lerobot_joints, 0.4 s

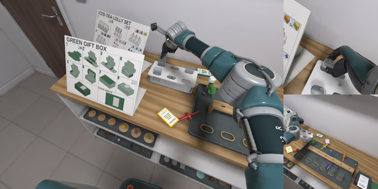R joints 86 6 -89 48 -118 56 -116, 770 57 1010, 4 26 -97, 98 -18 -1, 23, tips 15 26 124, 24 63 126, 6 64 125, -10 43 56, -22 42 51. Torso joints 731. Base. Head 15 52. Camera 128 17 1446, 59 16 -79, 25 -97 0
{"j1.pos": 86.1, "j2.pos": 6.5, "j3.pos": -88.6, "j4.pos": 47.8, "j5.pos": -117.7, "j6.pos": 55.9, "j7.pos": -115.6, "grip.pos": 24, "thumb_x.pos": 14.7, "thumb_y.pos": 25.9, "thumb_z.pos": 124.3, "index_x.pos": 24.1, "index_y.pos": 63.4, "index_z.pos": 125.8, "middle_x.pos": 6.2, "middle_y.pos": 64.2, "middle_z.pos": 125.0, "ring_x.pos": -9.9, "ring_y.pos": 43.2, "ring_z.pos": 55.8, "little_x.pos": -21.7, "little_y.pos": 41.9, "little_z.pos": 51.2, "t1.pos": 731.5, "forward.pos": 0.0, "left.pos": 0.0, "turn_left.pos": 0.0, "pan.pos": 14.6, "tilt.pos": 51.9}

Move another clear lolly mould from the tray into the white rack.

{"j1.pos": 84.1, "j2.pos": 6.0, "j3.pos": -89.4, "j4.pos": 46.6, "j5.pos": -118.8, "j6.pos": 53.6, "j7.pos": -115.0, "grip.pos": 9, "thumb_x.pos": 16.4, "thumb_y.pos": 43.7, "thumb_z.pos": 119.4, "index_x.pos": 22.9, "index_y.pos": 53.4, "index_z.pos": 122.9, "middle_x.pos": 5.8, "middle_y.pos": 56.7, "middle_z.pos": 122.1, "ring_x.pos": -10.1, "ring_y.pos": 43.5, "ring_z.pos": 55.5, "little_x.pos": -21.0, "little_y.pos": 41.0, "little_z.pos": 52.0, "t1.pos": 731.5, "forward.pos": -0.1, "left.pos": 0.1, "turn_left.pos": 0.0, "pan.pos": 14.6, "tilt.pos": 51.9}
